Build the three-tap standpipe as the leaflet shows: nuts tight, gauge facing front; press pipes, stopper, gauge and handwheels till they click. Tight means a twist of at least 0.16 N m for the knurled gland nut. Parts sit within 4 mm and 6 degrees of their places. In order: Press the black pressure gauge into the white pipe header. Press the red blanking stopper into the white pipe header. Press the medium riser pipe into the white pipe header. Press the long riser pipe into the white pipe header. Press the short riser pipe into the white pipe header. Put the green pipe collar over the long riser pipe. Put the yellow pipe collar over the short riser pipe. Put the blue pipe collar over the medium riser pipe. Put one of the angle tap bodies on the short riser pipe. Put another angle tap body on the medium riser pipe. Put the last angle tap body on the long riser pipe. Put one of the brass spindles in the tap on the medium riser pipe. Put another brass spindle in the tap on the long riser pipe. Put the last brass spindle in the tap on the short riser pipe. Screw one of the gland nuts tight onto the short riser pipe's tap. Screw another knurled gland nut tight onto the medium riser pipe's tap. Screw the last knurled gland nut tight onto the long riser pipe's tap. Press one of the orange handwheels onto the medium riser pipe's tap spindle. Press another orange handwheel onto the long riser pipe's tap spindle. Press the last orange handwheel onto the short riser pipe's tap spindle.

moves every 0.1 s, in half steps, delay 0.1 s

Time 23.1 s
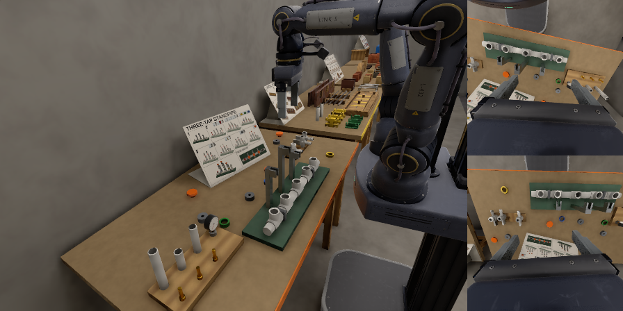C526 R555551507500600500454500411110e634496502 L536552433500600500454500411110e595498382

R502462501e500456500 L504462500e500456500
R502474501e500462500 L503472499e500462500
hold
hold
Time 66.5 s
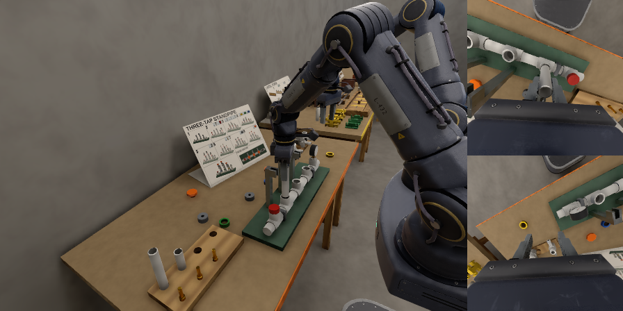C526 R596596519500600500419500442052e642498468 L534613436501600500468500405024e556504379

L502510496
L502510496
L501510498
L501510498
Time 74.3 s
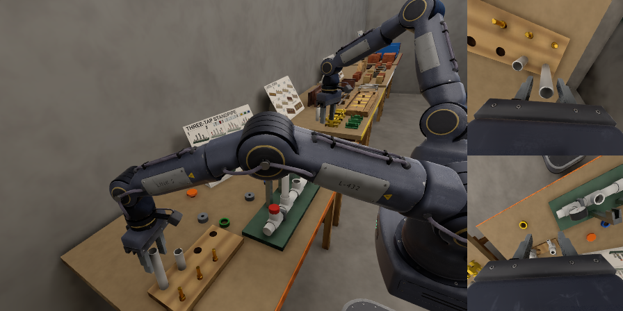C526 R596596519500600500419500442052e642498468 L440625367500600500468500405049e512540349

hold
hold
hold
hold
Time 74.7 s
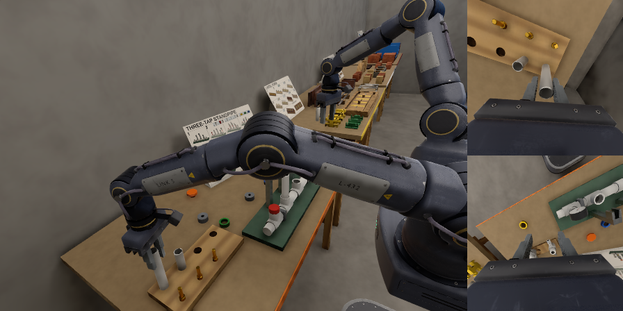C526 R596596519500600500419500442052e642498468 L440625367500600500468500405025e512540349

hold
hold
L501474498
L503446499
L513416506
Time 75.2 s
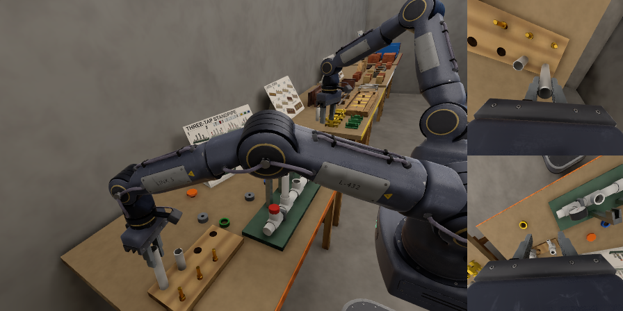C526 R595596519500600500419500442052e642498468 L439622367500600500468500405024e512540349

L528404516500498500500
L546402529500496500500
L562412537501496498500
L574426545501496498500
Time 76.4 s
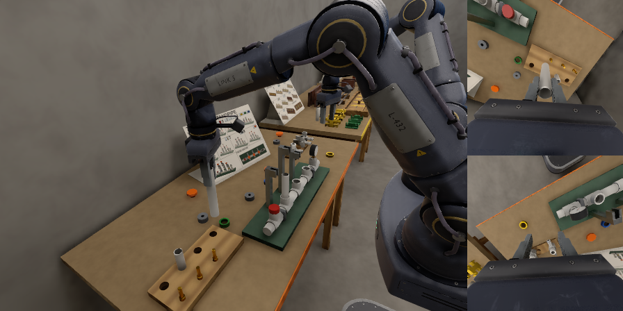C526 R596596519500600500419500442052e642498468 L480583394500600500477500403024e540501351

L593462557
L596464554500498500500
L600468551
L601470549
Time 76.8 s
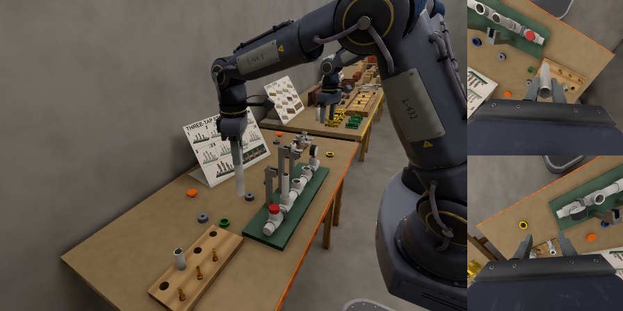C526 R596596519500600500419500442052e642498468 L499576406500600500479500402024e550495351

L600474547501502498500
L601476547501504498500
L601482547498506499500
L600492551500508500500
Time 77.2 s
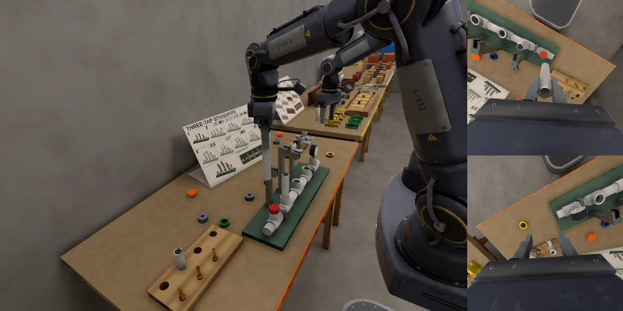C526 R596596519500600500419500442052e642498468 L520571416500600501478501403024e558491351

L598502559500508500500
L587512567501506498500
L576524577501506498500
L559534585500506500500
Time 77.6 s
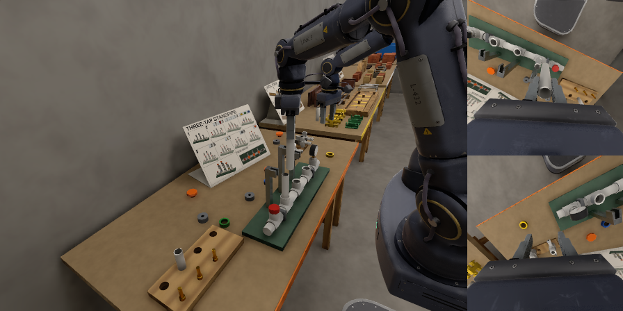C526 R596596519500600500419500442052e642498469 L539572429500600500473500404024e564490357

L545544589
L533556587502504501500
L522566582
L517576571503502499500
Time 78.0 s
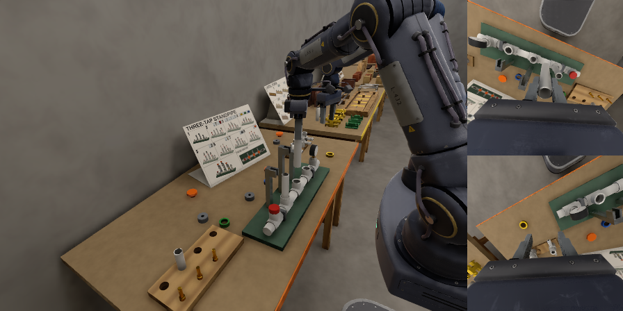C526 R596596519500600500419500442052e642498469 L548582448500600499470499405024e565496374

L513582555503502499500
L507576530
L504560511
L500536500
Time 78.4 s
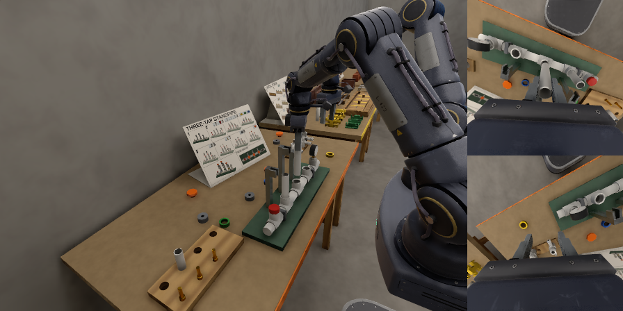C526 R596596519500600500419500442052e642498468 L550598458500600500469500405024e565506388

hold
hold
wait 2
L500498496
L498498495
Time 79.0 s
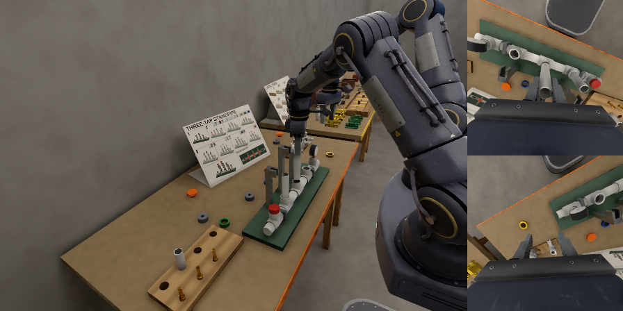C526 R596596519500600500419500442052e642498468 L550601458500600500469501405024e564507389

hold
hold
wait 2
L501502498
L501506498
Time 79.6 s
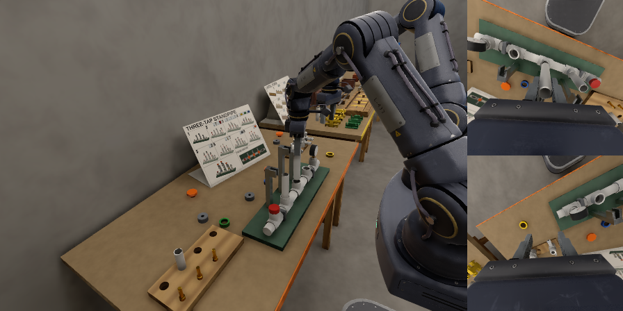C526 R596596519500600500419500442052e642498468 L550601458500600500469501405024e564507389

L501510498498500499500
L501510498
L501510498
L501508498
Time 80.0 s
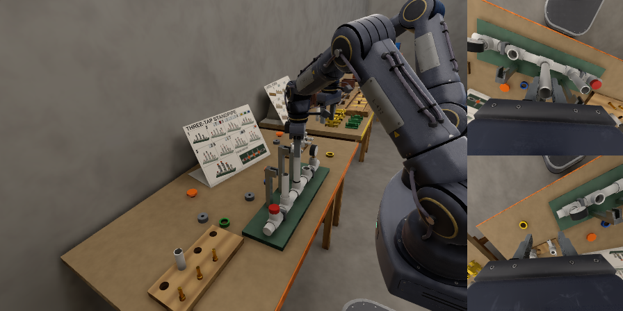C526 R596596519500600500419500442052e642498468 L550604458501600499469500405024e564509390

L502510496
L502512496
L501512498
L499510497
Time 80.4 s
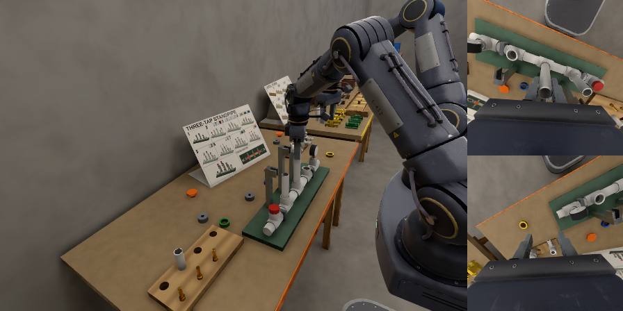C526 R596596519500600500419500442052e642498468 L550606458501600500469500405024e564509391

L499510497
L499510497
L501510498
L501508498
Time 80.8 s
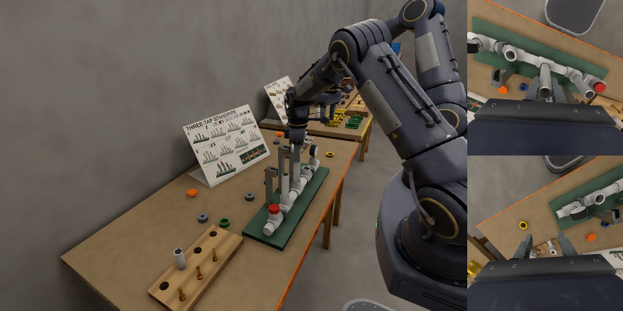C526 R596596519500600500419500442052e642498468 L550609458501600499469500405024e563510392

L502510496
L502510496
L500510496
L499512497
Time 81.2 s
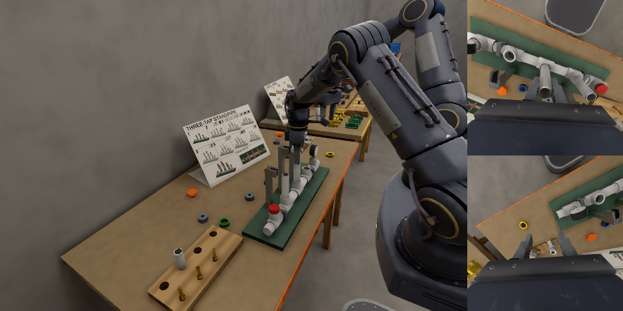C526 R596596519500600500419500442052e642498468 L550610458501600500469500405024e563511393

L501516498
L501500498
hold
hold
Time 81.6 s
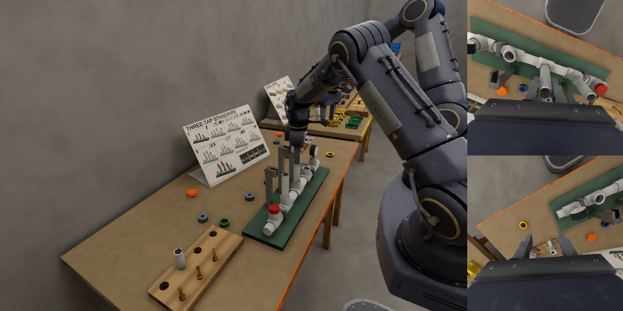C526 R596597519500600500419500442052e641498469 L550610458501600500469500405024e563511393

hold
hold
hold
L501498498
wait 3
L501498498500500500517
hold
hold
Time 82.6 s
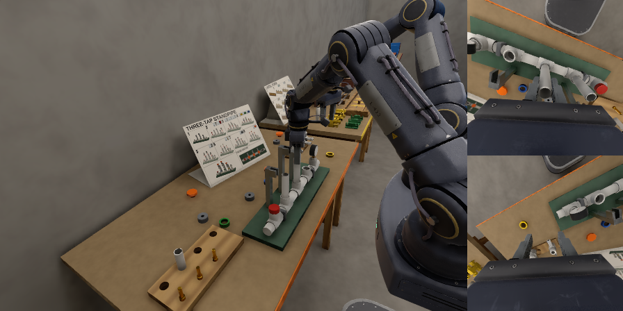C526 R596596519500600500419500442052e642498468 L550610458501600500469500405024e563511392

hold
hold
hold
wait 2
L499474497
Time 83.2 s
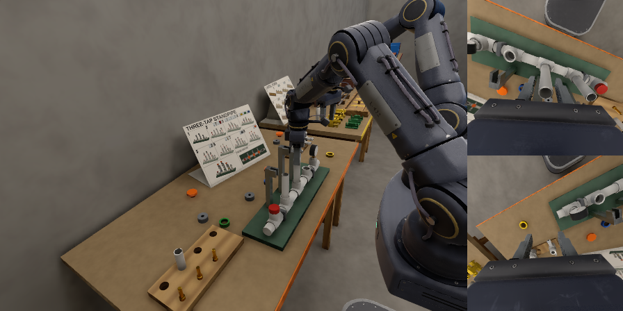C526 R596596519500600500419500442052e642498468 L550610458501600500469500405041e563511393

L499448497500500500508
L494426495
L483418489
L451434472
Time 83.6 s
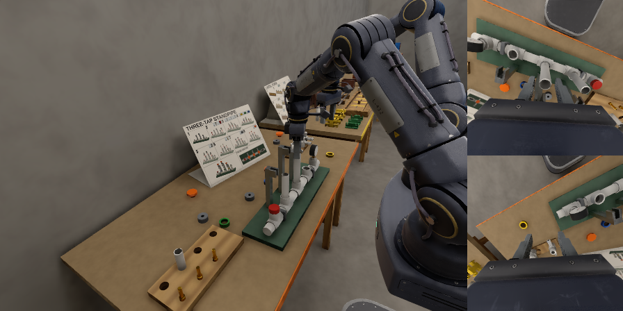C526 R596596519500600500419500442052e642498468 L549602458501600500469500405046e564508390

L421458452
L399480442
L399494442
L403502439
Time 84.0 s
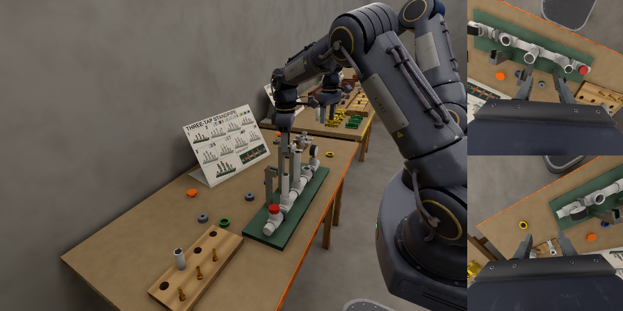C526 R596596519500600500419500442052e642498468 L535592451501600500469500405049e558504381

L406504436
L406508432
L405512431
L407514430
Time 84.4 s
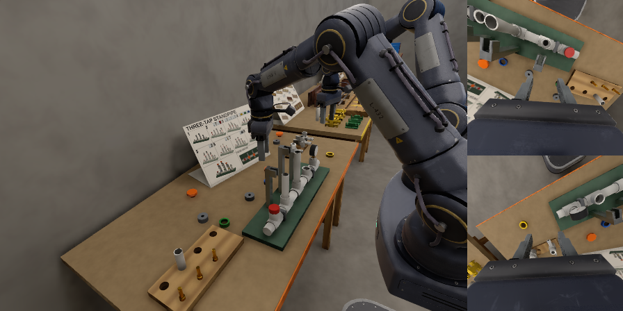C526 R596596519500600500419500442052e642498468 L515593438501600500469500405049e550505375

L409516431
L413520428
L415524427
L414528425
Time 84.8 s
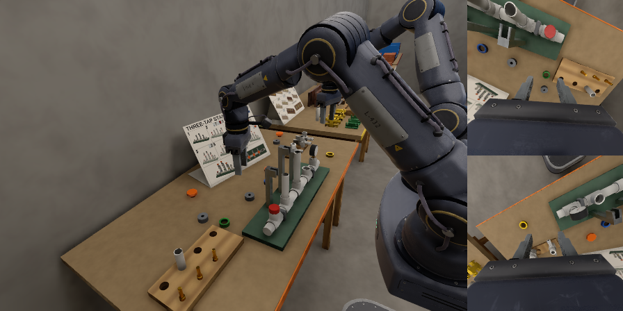C526 R596596519500600500419500442052e642498468 L496596424501600500469500405049e541507368

L414530425
L419532425
L421530426
L423530425
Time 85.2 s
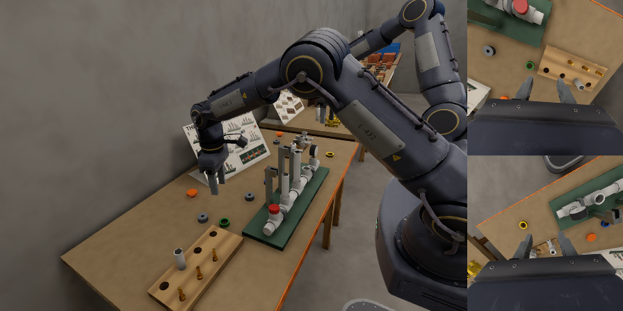C526 R596596519500600500419500442052e642498468 L478603409501600500469500405049e532513363

L422534419
L424536418501500503500
L427540422
L433550427
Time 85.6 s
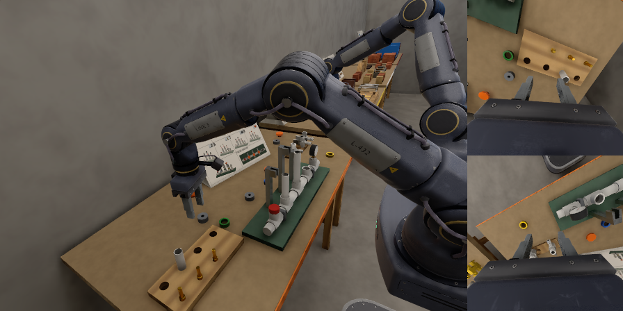C526 R596596519500600500419500442052e642498468 L462610394501600500468500405049e524520357

L442564436
L463568457
L483560480
L499534497
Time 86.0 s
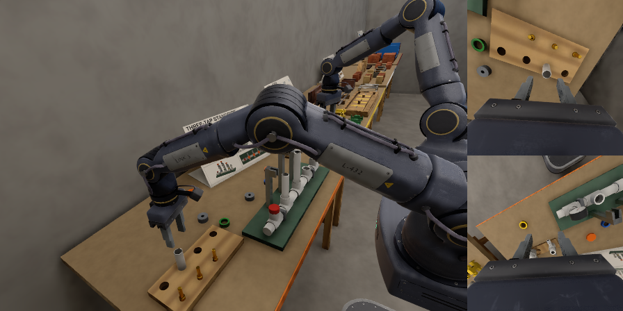C526 R596596519500600500419500442052e642498468 L450622381501600500469500405049e516532353

hold
L503498499
hold
hold
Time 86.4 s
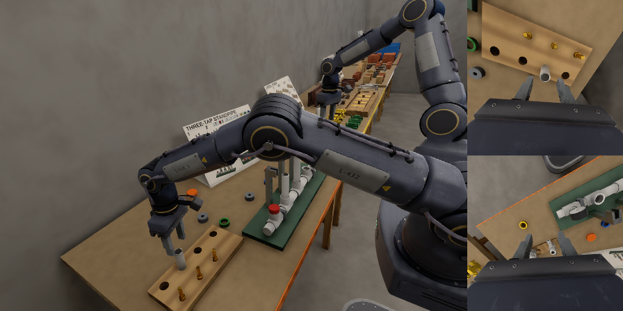C526 R596596519500600500419500442052e642498468 L449627381500600500469500405049e515534354

hold
hold
L502498501
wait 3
L503520499
L502544501
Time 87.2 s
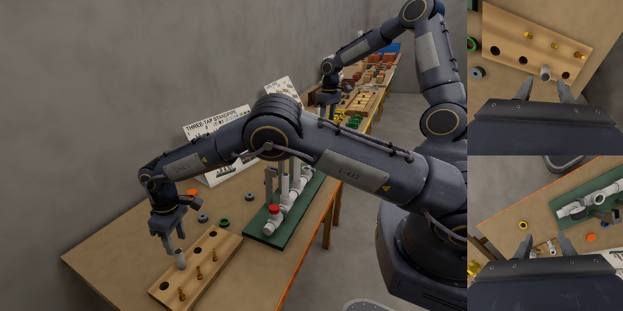C526 R596596519500600500419500442052e642498468 L449627381500600500469500405049e515534354

L502560501
L502560501
L503550499
L502534496
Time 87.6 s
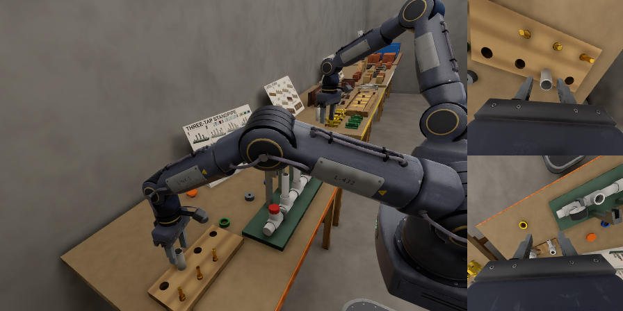C526 R596596519500600500419500442052e642498468 L449638382500600500469500405049e513541355

L502518496
hold
hold
L501498498500500500465
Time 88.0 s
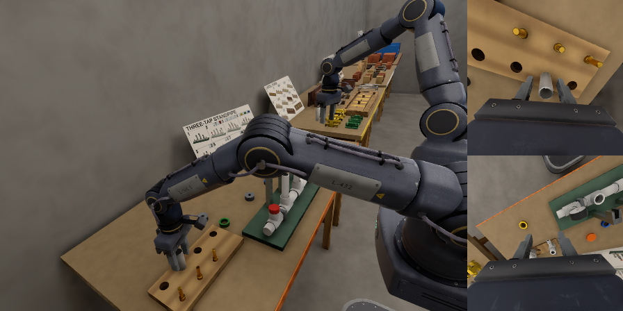C526 R596596519500600500419500442052e642498468 L449642381500600500469500405049e512543355

hold
hold
L503498499
hold
hold
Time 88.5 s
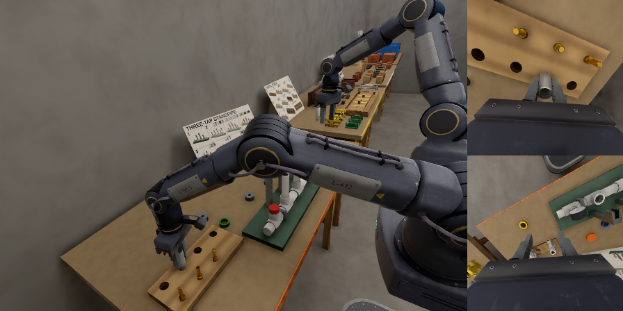C526 R596596519500600500419500442052e642498468 L449642381500600500469500405024e512544355

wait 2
L501470498
L502440501
L511410510
L524400519
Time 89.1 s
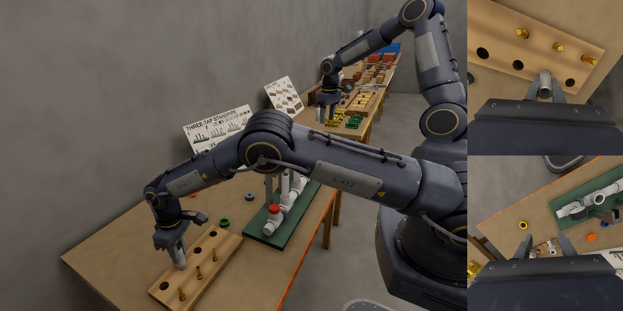C526 R596596519500600500419500442052e642498468 L449637381500600500469500405024e513540355

L541398534
L556410545
L568424556
L575438557501502498500
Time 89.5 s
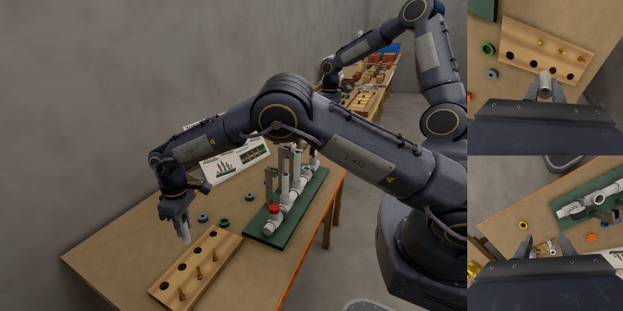C526 R596596519500600500419500442052e642498468 L457617388500600500469500405024e520525356

L579444561
L582450565
L584456570500502500500
L586462569
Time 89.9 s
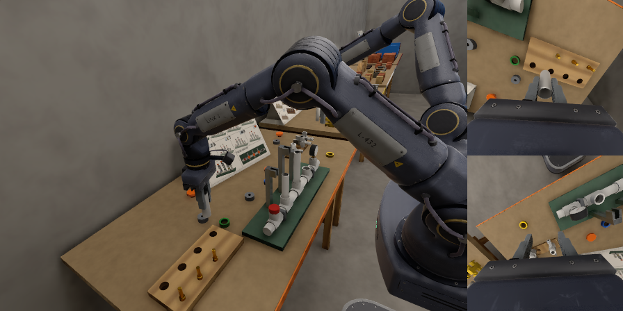C526 R596596519500600500419500442052e642498468 L472606401500600500468500405024e530513359

L590462566
L588462561501502498500
L589460564501504498500
L590460566500504500500
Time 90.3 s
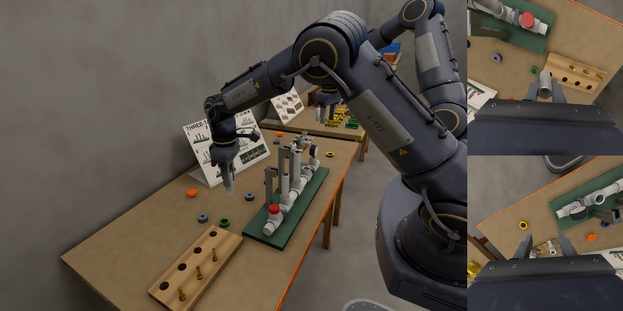C526 R596596519500600500419500442052e642498468 L490598415500600500467500406024e540506363

L587462563500506500500
L589462564500506500500
L590462562500508500500
L590462562500508500500
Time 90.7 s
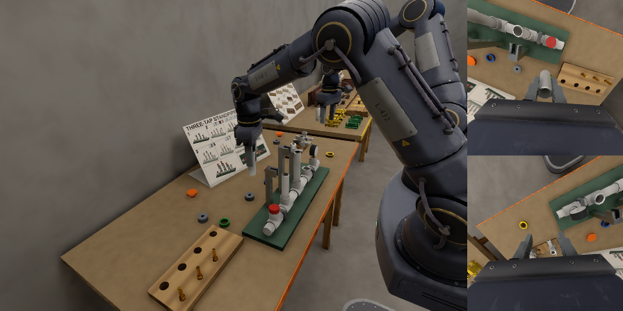C526 R596596519500600500419500442052e642498468 L509590428500600500463500407024e548501367

L589464559501510498500
L591464560501510498500
L591468560500510500500
L594474564500510500500
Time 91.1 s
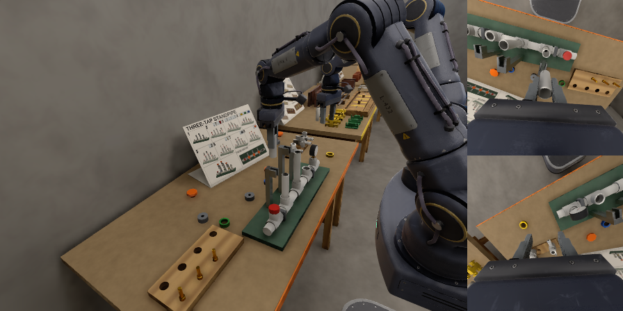C526 R596596519500600500419500442052e642498468 L527583441500600500457500410024e556499372

L591486569500510500500
L586500574501510498500
L578516576501510498500
L571530577502508501500
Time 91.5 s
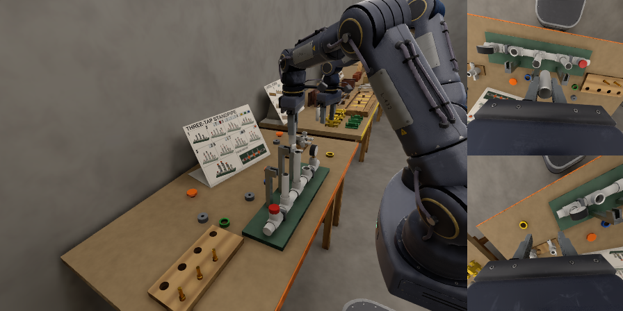C526 R596596519500600500419500442052e642498468 L546580456500600500451500413024e564502382

L562550577502506501500
L551564574
L539580566501504498500
L532590553
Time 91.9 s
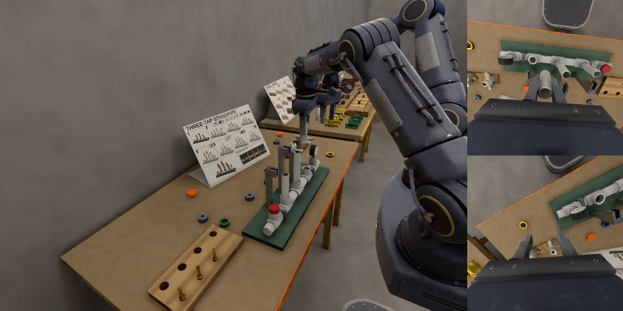C526 R596596519500600500419500442052e642498468 L559589472500600500447500415024e569512397

L522602537502502501500
L514602522
L507590508
L503570499
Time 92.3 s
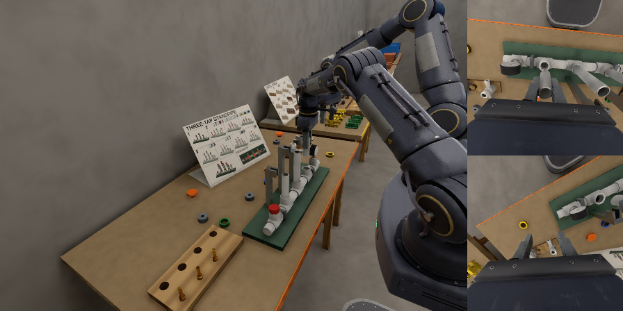C526 R596596519500600500419500442052e642498468 L564609481500600500445500416024e572526407

L502536496
hold
hold
L499496497
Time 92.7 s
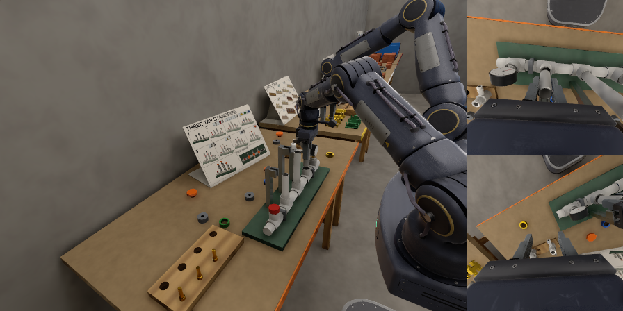C526 R596596519500600500419500442052e642498468 L565619482500600500445500416024e572530409

hold
L499498497
hold
L498498495
hold
L499498497
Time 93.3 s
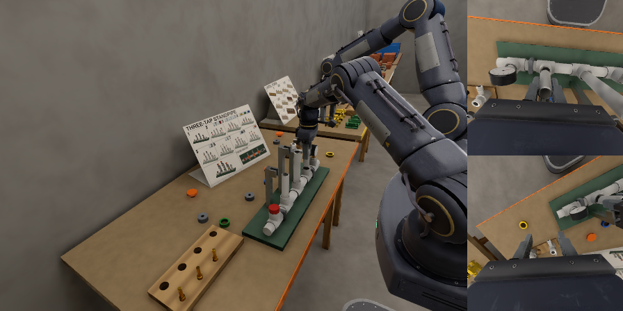C526 R596596519500600500419500442052e642498468 L564619481500600500446500416024e571530409

hold
hold
L502500496
L502504496
L503506495
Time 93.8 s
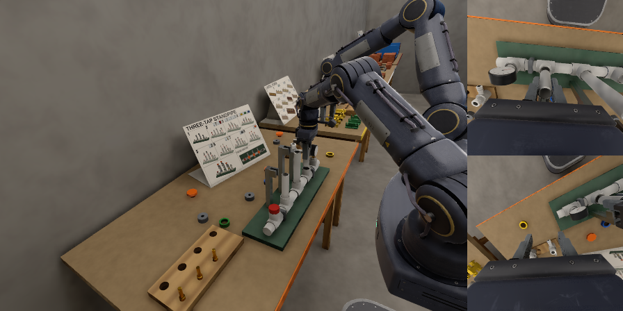C526 R596596519500600500419500442052e642498468 L564619482500600500446500416024e571530409

L503506495
L503506495
L502510496
L502510496
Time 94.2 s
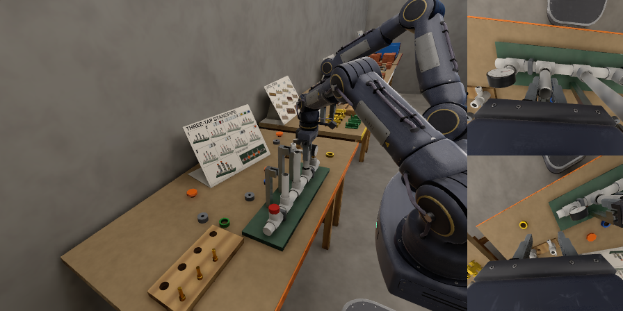C526 R596596519500600500419500442052e642498468 L565621481500600500446500416024e571530409

L502510496
L502510496
L502512496
L499510497
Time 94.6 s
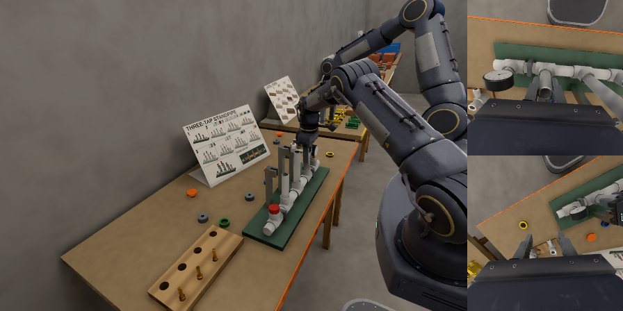C526 R596596519500600500419500442052e642498468 L565623481500600500446500416024e572531410

L499510497
L499510497
L501510498
L501510498
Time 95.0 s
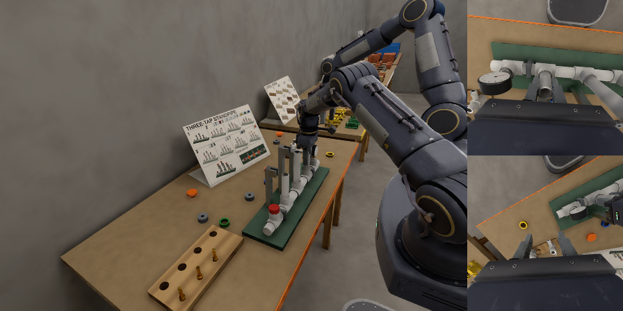C526 R596596519500600500419500442052e642498468 L565626481500600500446500416024e571533411

L501510498
L500510496
L500510496
L501514498
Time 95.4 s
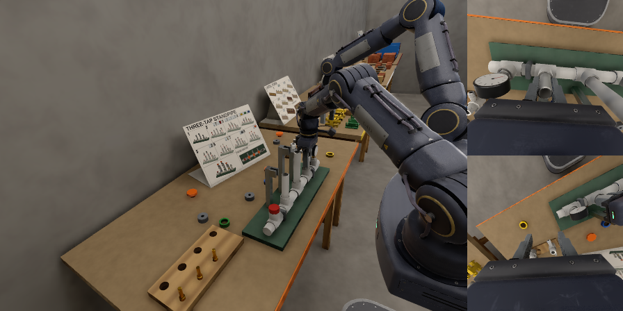C526 R596596519500600500419500442052e642498468 L565628481500600500446500416024e571534411

L501518498
L501498498
hold
hold
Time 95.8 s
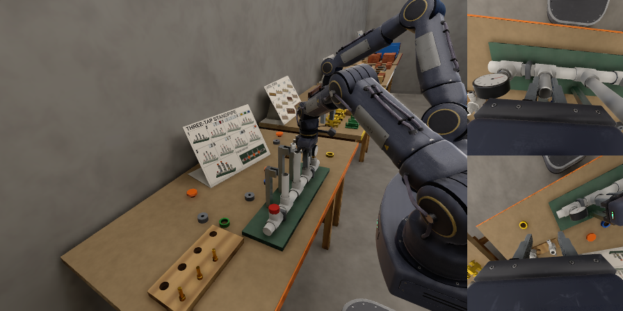C526 R596596519500600500419500442052e641498469 L565628481500600500446500416024e571534411

hold
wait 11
L501498498500500500517
hold
hold
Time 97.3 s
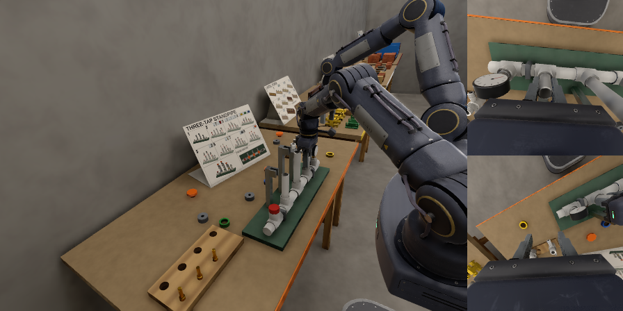C526 R596596519500600500419500442052e642498468 L565628481500600500445500416024e571534411

hold
hold
hold
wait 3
L502474496
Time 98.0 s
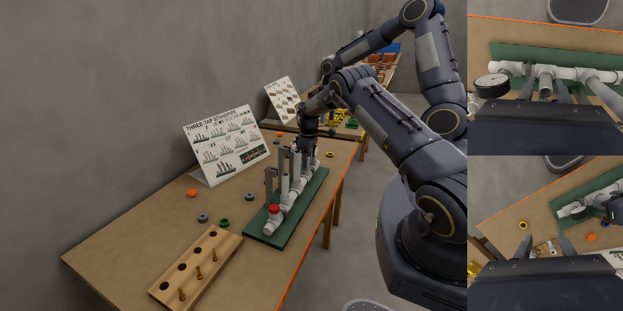C526 R596596519500600500419500442052e642498468 L565628481500600500445500416041e571534411

L502450496500500500522
L502426496
L499418493500502500500
L490404484503508504500
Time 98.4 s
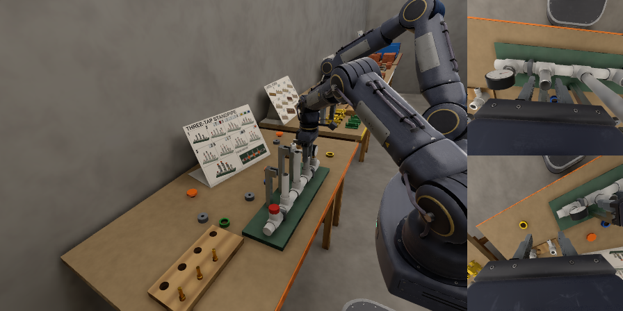C526 R596596519500600500419500442052e642498468 L565620481500600500445500416046e572529409

L481398471505516507500
L472398457507524508500
L463406448508530511500
L454426448510534512500
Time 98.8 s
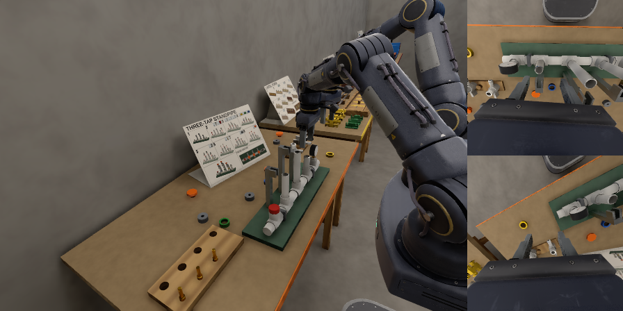C526 R596596519500600500419500442052e642498468 L562599476497600504437501422063e571515400

L449442450512534512500
L440456450513536511500
L434470452511534510500
L424484454512536508500
